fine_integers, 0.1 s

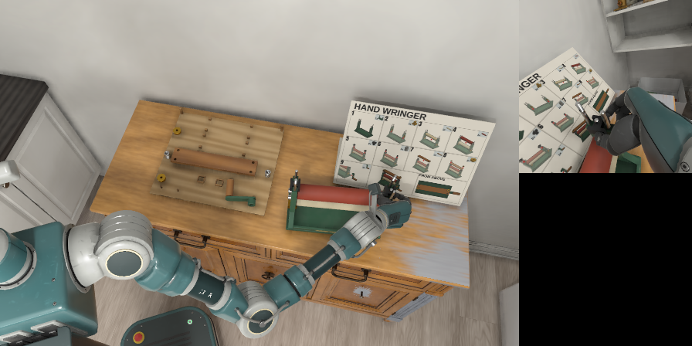R 130 -831 200, 71 -30 -63, -39 -92 0, 13, tips 15 27 124, 15 65 125, 6 45 63, -10 43 56, -22 42 51. Base. Camera -254 -348 1256, 47 -12 -88, -29 -96 -2
13030,-83128,19962,26409,-5435,12497,1301,1468,2697,12382,1500,6515,12479,640,4480,6291,-1025,4286,5588,-2200,4190,5066,0,0,0

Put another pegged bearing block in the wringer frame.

13043,-83075,19480,26407,-5442,12497,0,1638,4767,11712,1826,4560,11816,639,4483,6284,-1061,4236,5569,-2131,4106,5136,-2,-13,1
